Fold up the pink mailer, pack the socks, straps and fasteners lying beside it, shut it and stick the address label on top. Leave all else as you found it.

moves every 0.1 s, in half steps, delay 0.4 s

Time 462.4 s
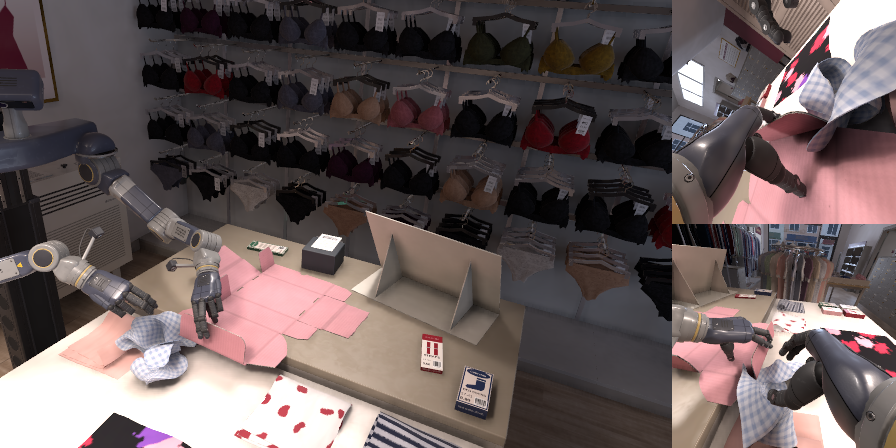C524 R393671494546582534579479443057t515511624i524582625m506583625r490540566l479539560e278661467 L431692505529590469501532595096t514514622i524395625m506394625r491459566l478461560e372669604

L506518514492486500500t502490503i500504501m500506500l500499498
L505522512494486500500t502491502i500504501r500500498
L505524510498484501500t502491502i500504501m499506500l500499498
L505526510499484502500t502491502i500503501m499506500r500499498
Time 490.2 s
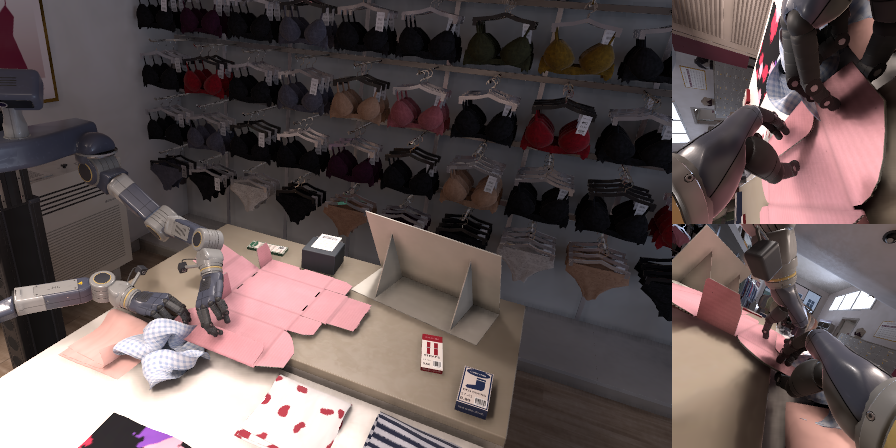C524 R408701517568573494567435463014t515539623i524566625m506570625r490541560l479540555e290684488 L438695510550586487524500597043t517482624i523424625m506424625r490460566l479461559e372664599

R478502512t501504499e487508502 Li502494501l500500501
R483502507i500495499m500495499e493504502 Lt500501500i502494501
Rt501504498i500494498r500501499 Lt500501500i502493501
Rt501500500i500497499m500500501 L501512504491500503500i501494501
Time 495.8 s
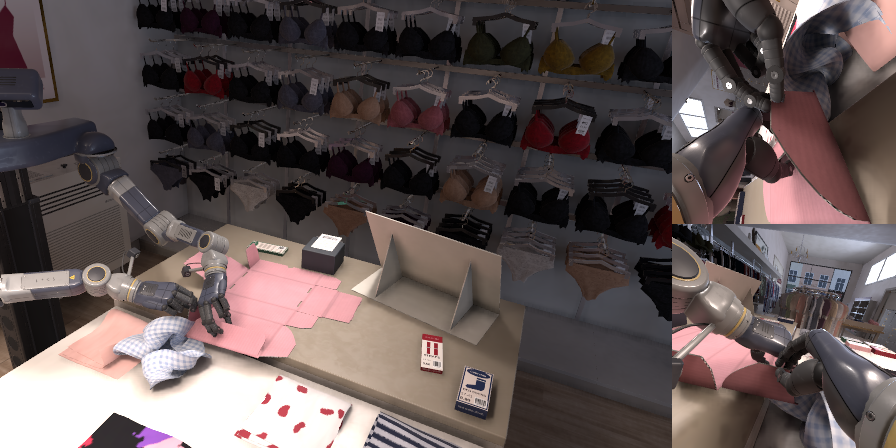C524 R415684513563573528577449461000t517544621i523559624m506558623r490543556l478542551e294663474 L439696511547583470524521595042t510479624i523419625m506425625r490459565l479461559e370671603

R468506509t499482502i500512501m500514501r500499502l500500502 L501508504510506501500m500499500r500501501
R460488507499502502500t499486503i500505501m500507502r501497503l501498505e476498489 L504492507518512497500t506504501i501503500
R451474496507500504500t499483503i500511501m500511502r500499505l500498503e468480474 L504474514522508496500i501505500
R446464486510498507500t499493502i500504501m500503501r500499503l501498505e462462461 L502458521520500498500
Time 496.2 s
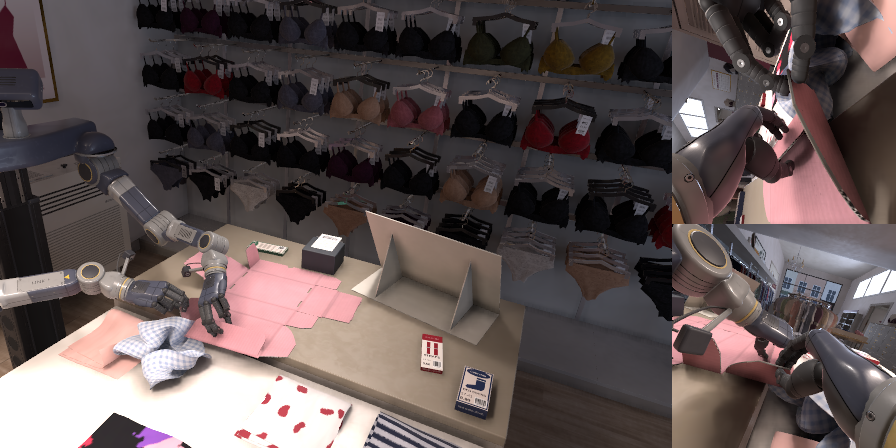C524 R409688516566573516573442463002t517542620i523559624m506559623r490543556l478542551e289673478 L439696511547583470524521595042t509479624i523419625m506425625r490459565l479461559e370671603

R445456473517498513500t499490501i500510501m500508501r500501504 L505448526516488503500t500501500i500506500
R452454466522496517500t500497500i500502500m500501500r500501504l501499504 L508446528511478505500t500501500m500499500e519468508
R461458457524496518500t500492500i500507500m500507500l500500502 L506448527509470505500
R471464450522498517500t500498500i500501500m500502500r500500502 L502456528506466506500t500503500i500500499m500497500
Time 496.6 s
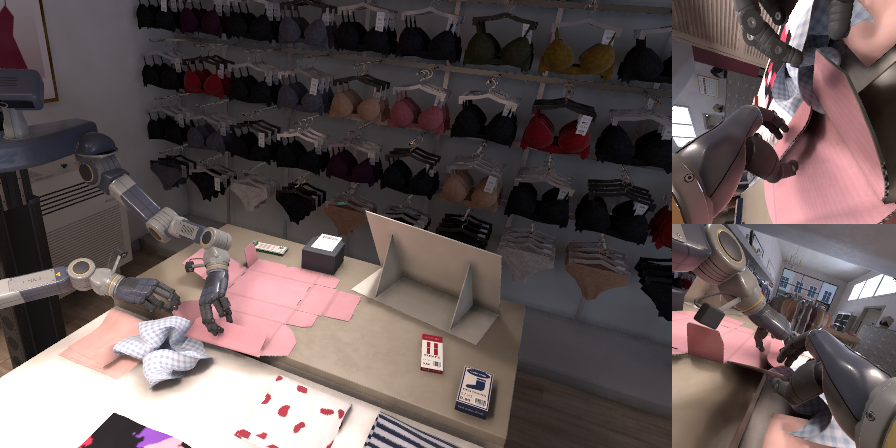C524 R401686516565575513573443462029t516526623i523568625m506570625r490541559l478540555e283674476 L440694512546585476529511595046t515482625i524419626m506424625r490460566l479461559e373666601

R486472443518500516500t500494500i500506500m500506500r500499501e476398468 L494470521505464506500i500498500
R497478441516500515500t500498500i500502500m500502500r500499501e488402478 L489480515501464504500t500503500i500496500m500498500
R505482441512502514500t500496500i500504500m500504500r500499501 L486488510499464504500t500504500i500495500m500497500
R509484449509502511500 L484492510499464504500t500503500
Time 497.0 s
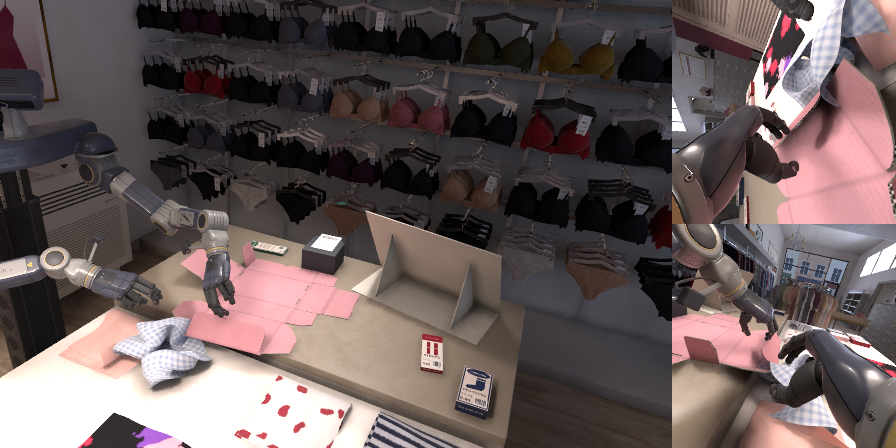C524 R390677509556578526579457456044t515518624i523576625m506576625r490542564l479539559e274659465 L441683518546588491515502599045t515483625i524424626m506423625r490460566l479461559e376660603

R505490468506502506500i500502500 L483490509499464504500t500504500i500496500m500496500
L486490512499464504500
L486490512497464503500t500504500i500495500m500496500
L486490512497464503500i500497500
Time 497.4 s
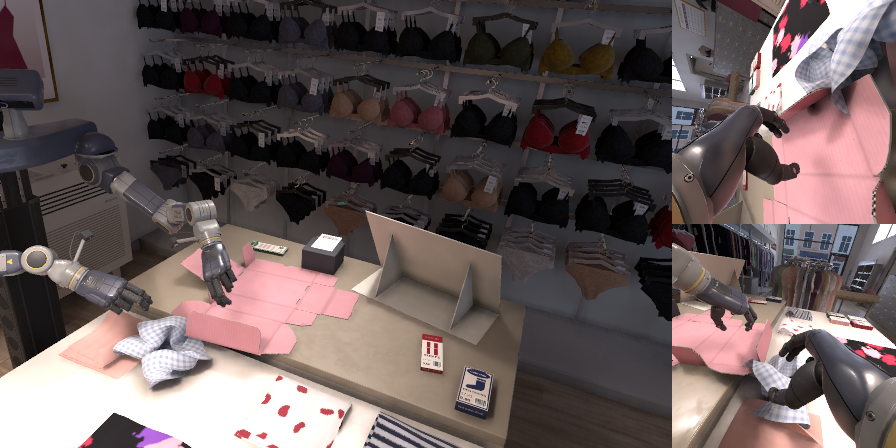C524 R389672496547581535583472452053t515513624i523581625m506581625r490541565l478539559e270639460 L439678522543590505488501599052t515487625i524420625m506420625r490460566l479461559e376661604

L486488512499464504500t500505500i500495500m500495500
L488488513498462506500t500503500i500497500m500497500
L486490512499462504500t500505500i500496500m500495500
L486490512499464504500i500497500
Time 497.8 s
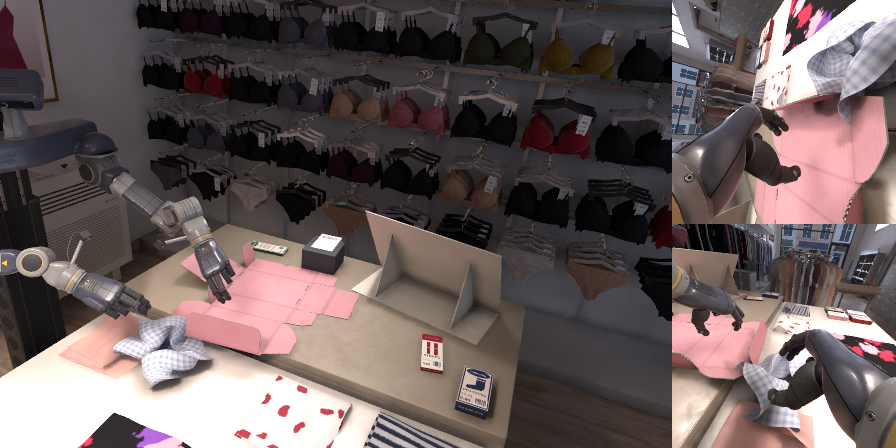C524 R389671491545581537583476450057t515511624i524583625m506583625r490540566l478539559e270635460 L436676524538591514461502592060t515491625i524416625m506416625r490460566l479461559e375662603

L486490512499464504500t500505500i500495500m500495500
L487492515499464504500
L486496512498464506500t500506500i500494500m500494500
L485502508498464506500t500504500i500497500m500496500
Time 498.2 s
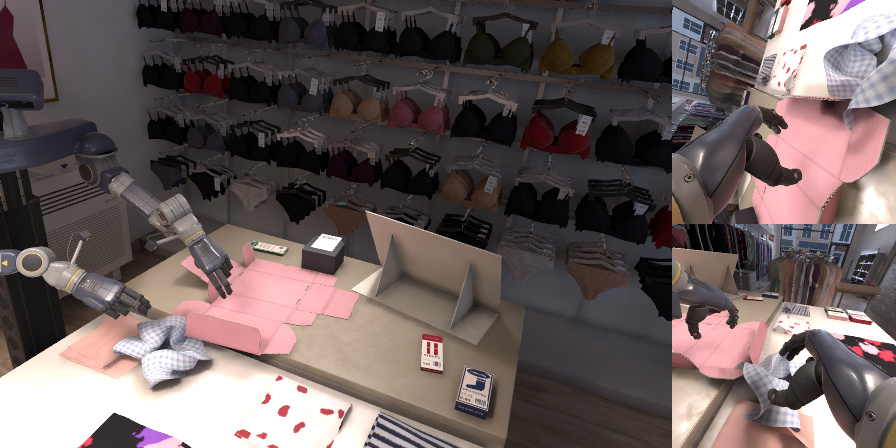C524 R389671491545581537583476450057t515511624i524583625m506583625r490540566l478539559e270635460 L433674527530593523437501577070t515495625i524411625m506411625r490460566l479461559e375661600

L484508505500466506500t500507500i500493500m500493500
L484512504502466509500t500504500i500496500m500496500
L484512504500466508500t500507498i500494499m500492500
L484512504500468506500i500496499
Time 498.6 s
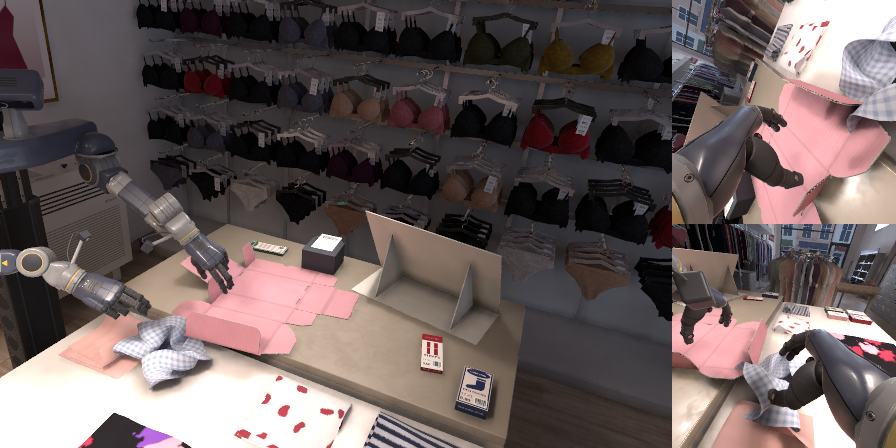C524 R389671492545581537583476450057t515511624i524583625m506583625r490540566l478539559e270635460 L430673529519594528418500557081t515501625i524405625m507405625r490460566l479461559e373659596

L491508503501480504500i500496499
hold
L499498504
hold
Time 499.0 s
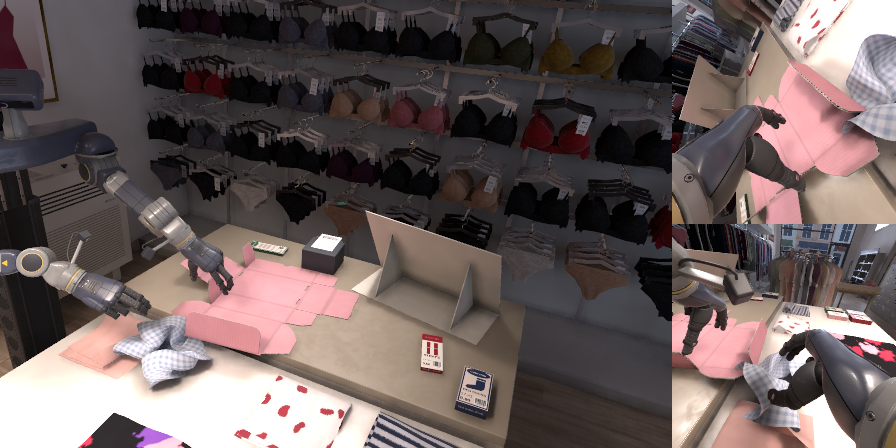C524 R389671491545581537583476450057t515511624i524583625m506583625r490540566l478539559e270635460 L426675530506595531406495534095t515508624i524398625m507398625r490460566l479461559e371656590

hold
hold
R499498504
R497496503
hold
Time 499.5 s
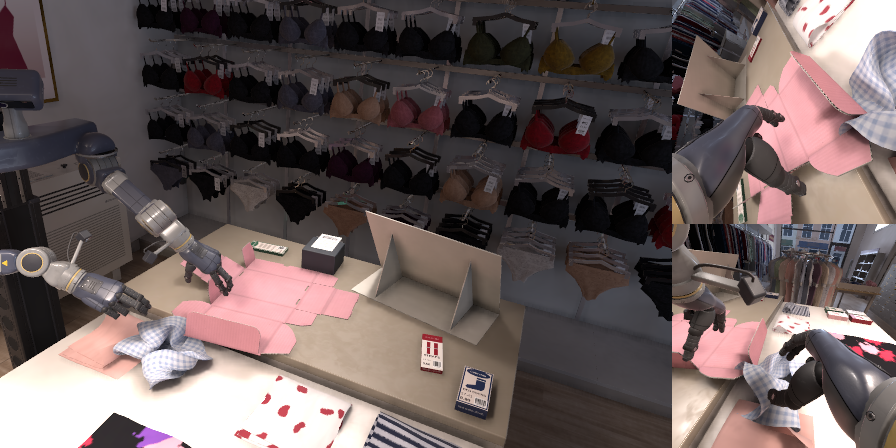C524 R389671491545581537583476450057t515511624i524583625m506583625r490540566l478539559e270635460 L425677530501595532404493525096t515512623i524394624m507394625r490460566l479461559e370655587

hold
R499498504
hold
hold
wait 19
